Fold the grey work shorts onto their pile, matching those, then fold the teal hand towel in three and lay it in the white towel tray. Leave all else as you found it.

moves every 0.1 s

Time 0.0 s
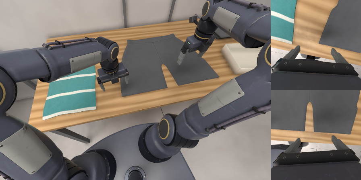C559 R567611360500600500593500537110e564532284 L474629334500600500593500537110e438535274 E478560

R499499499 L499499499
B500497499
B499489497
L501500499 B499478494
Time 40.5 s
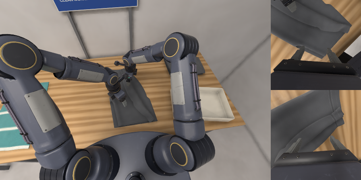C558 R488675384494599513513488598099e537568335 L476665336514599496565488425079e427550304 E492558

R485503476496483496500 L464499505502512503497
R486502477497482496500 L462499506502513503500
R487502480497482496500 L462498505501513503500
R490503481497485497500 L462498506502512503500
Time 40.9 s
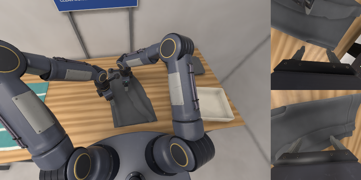C558 R482677375498600507486493599099e533569335 L460665339509599496549492413076e418550300 E492558

R492504482497488498500 L461499506502512503497
R493505483498490499500 L460499505502513503500
R493506484498491499500 L458498505502513503500
R494507485498492499500 L458499506502513503500
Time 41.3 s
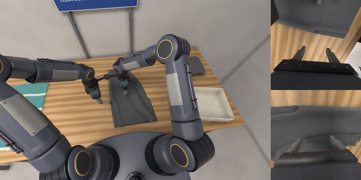C558 R479679368499600503470497595099e531570335 L442665342505600498532496405073e410550296 E492558

R494508486498493500500 L459499506502512503500
R495508487498493500500e499508504 L461499505501511503500
R497507489499494500500 L466499505501510503503
R499505493499496500500 L476499503501507502500
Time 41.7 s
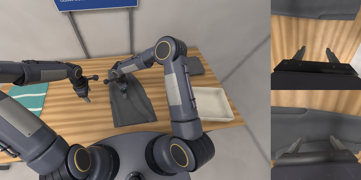C558 R477682363500600501462499592099e530572336 L427664344501600499518499402073e404552292 E492558

R499502496499498500500 L486499501501504501500
R500500497500499500500
L499499500500501501495
L501499499
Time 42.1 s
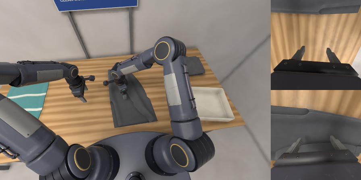C558 R476683362500600500459500591099e530572337 L422664345500600500512500401076e403552291 E492558

hold
L501500499500499500505
hold
hold
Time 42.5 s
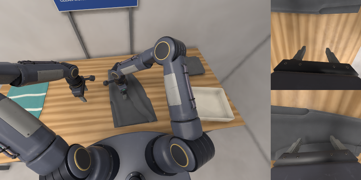C558 R476683362500600500459500591099e530572337 L422665345500600499513499401071e403552291 E492558

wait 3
R502500500 L502498499
hold
L502499499
hold
hold
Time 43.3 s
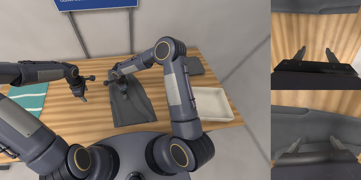C558 R476683362500600500459500591099e530572337 L422664345500600499513499401071e403552291 E492558

R501500499
R502504499
R504508500
R505508501
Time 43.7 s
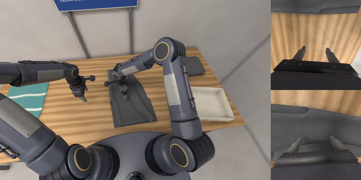C558 R477686362500600500459500591099e530573337 L422664345500600499513499401071e403552291 E492558

R504507501
R503507500
R503505500
R502501500
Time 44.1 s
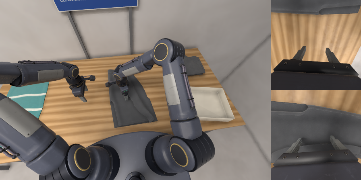C558 R478688362500600500459500591099e530575338 L422664345500600499513499401071e403552291 E492558

R501498500
hold
R501500499
hold
